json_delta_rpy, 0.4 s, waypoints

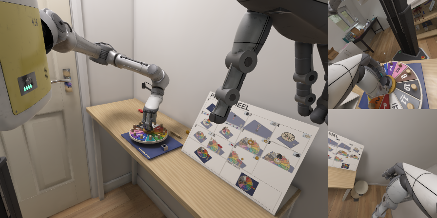R 514 -333 438, 0 0 -100, 100 0 0, 104, tips 9 -10 133, 25 112 135, 7 113 135, -11 113 131. L 446 338 81, -1 1 -100, 41 91 0, 28, tips 15 -28 134, 25 -70 135, 6 -74 134, -11 -46 60. Base. Camera 359 -524 519, 17 91 -38, 99 -16 5

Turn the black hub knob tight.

{"right": {"position": {"x": -0.2, "y": 0.3, "z": 0.1}, "rotation": {"roll": -0.1, "pitch": 0.0, "yaw": 0.0}}, "left": {"position": {"x": -0.8, "y": 0.4, "z": -1.3}, "rotation": {"roll": 0.0, "pitch": -0.5, "yaw": 52.6}, "grip": 0.37, "thumb": {"thumb_x": -0.5, "thumb_y": 3.9, "thumb_z": -1.1}, "index": {"index_x": 0.0, "index_y": -6.6, "index_z": 0.0}, "middle": {"middle_x": 0.0, "middle_y": -4.6, "middle_z": 0.0}, "ring": {"ring_x": 0.0, "ring_y": 1.7, "ring_z": 7.4}}}
